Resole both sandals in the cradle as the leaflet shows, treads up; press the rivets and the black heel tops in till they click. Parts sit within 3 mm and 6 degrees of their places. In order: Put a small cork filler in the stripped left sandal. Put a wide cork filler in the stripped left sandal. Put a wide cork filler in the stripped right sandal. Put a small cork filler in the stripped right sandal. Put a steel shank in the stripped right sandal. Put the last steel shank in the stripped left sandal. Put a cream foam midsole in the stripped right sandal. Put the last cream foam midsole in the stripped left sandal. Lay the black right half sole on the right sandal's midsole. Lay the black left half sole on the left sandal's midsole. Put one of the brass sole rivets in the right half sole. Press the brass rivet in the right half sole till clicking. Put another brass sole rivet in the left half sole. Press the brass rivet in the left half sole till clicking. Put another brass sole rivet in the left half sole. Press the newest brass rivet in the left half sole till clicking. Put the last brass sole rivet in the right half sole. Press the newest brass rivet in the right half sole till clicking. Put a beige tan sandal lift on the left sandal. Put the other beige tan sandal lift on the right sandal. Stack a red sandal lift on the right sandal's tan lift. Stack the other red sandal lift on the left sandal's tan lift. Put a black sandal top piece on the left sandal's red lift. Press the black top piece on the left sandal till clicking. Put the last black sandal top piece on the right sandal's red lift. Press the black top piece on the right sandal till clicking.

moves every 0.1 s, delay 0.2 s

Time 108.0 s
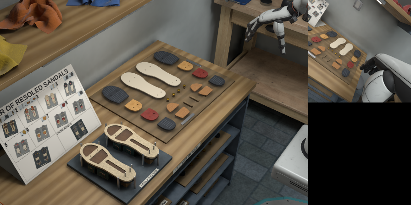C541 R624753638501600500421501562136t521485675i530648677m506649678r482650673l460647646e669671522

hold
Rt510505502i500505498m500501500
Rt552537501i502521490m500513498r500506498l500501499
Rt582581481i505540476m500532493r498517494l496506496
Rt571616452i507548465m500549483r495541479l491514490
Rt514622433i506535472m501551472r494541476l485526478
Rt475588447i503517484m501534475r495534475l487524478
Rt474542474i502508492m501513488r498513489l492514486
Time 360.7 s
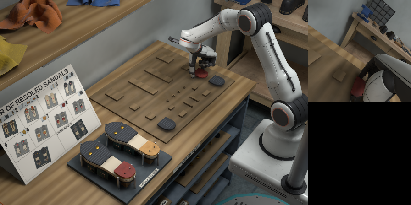C541 R560819680499600500564501577038t521526677i521609678m509562606r486557594l469555585e592691586

Rt502525495i503473494r500500496
Rm500500495r500500496l501501496
R500494499t502525495i503473495m500500495r500500496l501501496
R499483497r500501496
R494478486m500500496r500501496l500501497
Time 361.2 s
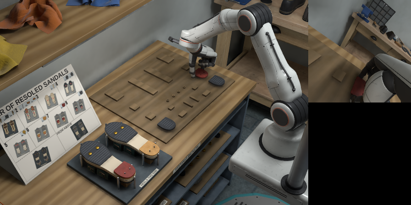C541 R560819680499600500564501577035t522528676i521607678m509561600r486557589l470556580e592692586

R487481469m500500496r500501496l500501497
R481486455
R479490451500499500500t501524495i503476495m500500496r500501496l500501497
R479493450
R479493450t502523495i503477495m500501497r500501497l500501498
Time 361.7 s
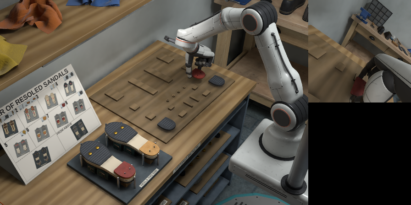C541 R554810665499600500564501577035t522528676i521607678m509561593r486558583l470558575e593685577

R478493449i503476495m500502498r499502498
R478493449t502524495
R479493450t502526495i503475495m500502499r499502499l500500499
R479493450499499500500
R478494449
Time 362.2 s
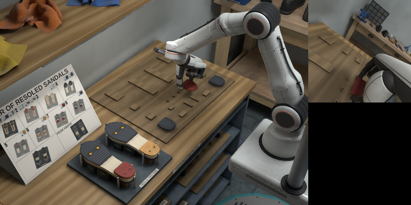C541 R541806638499600501563500577036t521528676i522607678m509563589r486560580l469559573e592680563

R478494449
R479493450
R479493450
R479494450
R479494450498499500500
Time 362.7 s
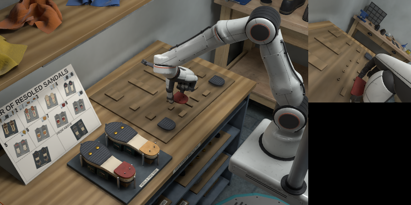C541 R529803611499600502563499578036t521528676i523607678m509564589r485561579l468559572e590677552

R479494450
R478493449
R478493449
R479494450
R479494450
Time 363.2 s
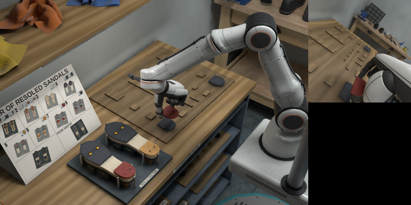C541 R517799583499600501562499578036t521528676i523607678m509564589r485561579l468559572e586678543

R479494450
R479494450
R479495450
R480497452
R482499457t503526495i501475495
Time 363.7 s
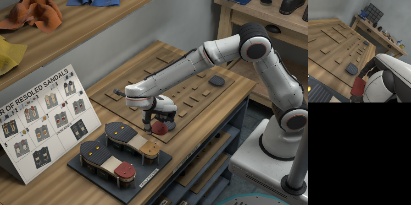C541 R505796556499600501562499578036t521528676i523607678m509564589r485561579l468559572e579682534

R486502468
R493507482
R497507493t503525495i503476495
R499503498499499501500t502523495i503477495
Rt501522496i503478496
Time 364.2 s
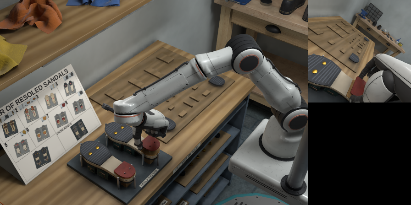C541 R497798539499600501562500578036t522528677i520607678m509564589r485561579l468559572e572688526

hold
Rt501523496
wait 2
R502499501
hold
R502499501t500522496
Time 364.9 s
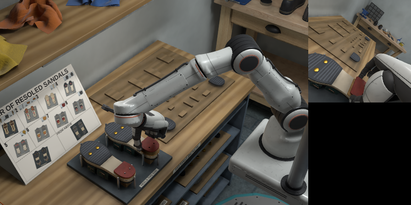C541 R497798539499600500562501579037t523528677i521607678m509564589r485561579l468559572e572688526

hold
hold
R501503500500499500500
R501505500500498500500
R501504500
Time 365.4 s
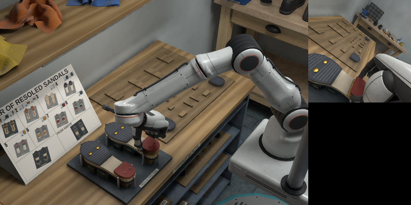C541 R497798539499600500562501579037t522528677i521607678m509564589r485561579l468559572e572688526

R501501500500499500500
R501501500
R501501500
R502502501
R502503501
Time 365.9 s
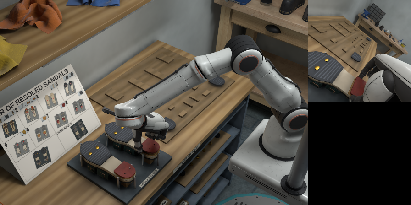C541 R497801539499600500560500580037t522528677i521607678m509564589r485561579l468559572e571688526

hold
R501500500
hold
hold
R501500500t500511498i501489498
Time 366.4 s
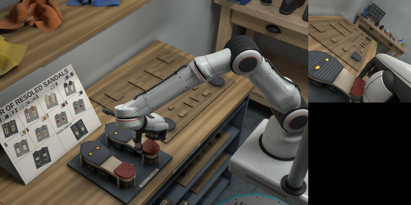C541 R497802539499600500560500580037t522527677i521606678m509564589r485561579l468559572e571689526

R501500500500501500500t501500500i500499500
R501501501t500499500i500501500
R501501501t500499500i500501500
R501501500t500499500i500502500
R501498500t500498500i500502500
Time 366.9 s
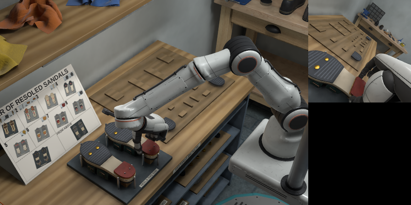C541 R497803539499600500561500580040t522525677i521608678m509564589r485561579l468559572e571689526

R501487500t499492500i500507500m500498506r500498505l501498505
R504477503t499493500i500506500m500497510
R513479517500499500500t499496500i500503500m500497511r500497510l501497508
R523489533m500500509l501499505
R529496542500500500500m500501506r500500505l501500504
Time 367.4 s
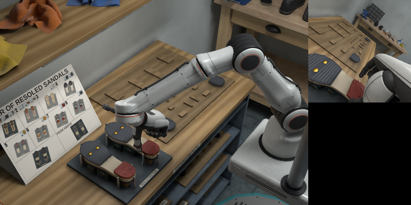C541 R498797540499600500560500580049t522518677i521615678m509561597r486559584l469557576e573687526

R530499544500501500500m500501504r500500503l501500502
R530501545r500500503l501500502
R531503545l500500502
R531505544501501499500r500499502l500500502
R531506544
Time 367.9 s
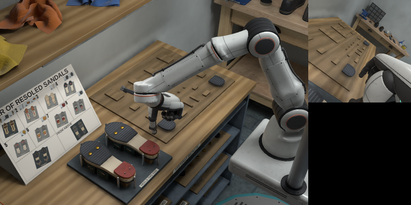C541 R514796563498600499560502580048t521519677i521615678m509562605r486558592l470556582e585678535

R531506544l501499501
R531506545501501500500
R531506546
R531506545m500500501
R531507544502501499500
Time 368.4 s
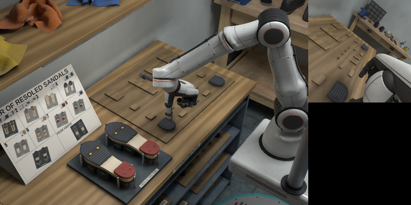C541 R530799587499600499561502579048t521519677i521615678m509562605r486557594l470555584e595674542

R531507545
R530507545
R531506545501501500500
R531506545
R530506544502501500500
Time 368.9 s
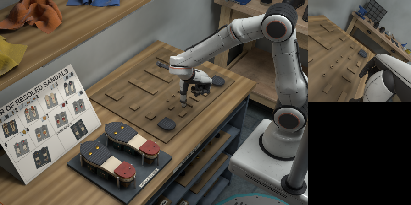C541 R547804611499600498562502579048t521519677i521614678m509562606r486557594l470555584e601672548

R531507544
R531507545502501499500
R531507545
R531507545
R531507545502501500500
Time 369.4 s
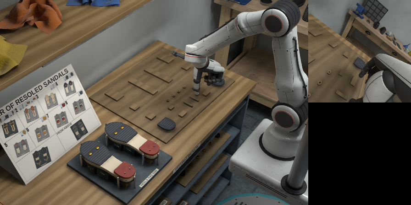C541 R563807635499600498563502578048t521519677i521614678m509562606r486557594l470555584e604673556

R530507543
R528506540
R524506534
R515507522
R508507511
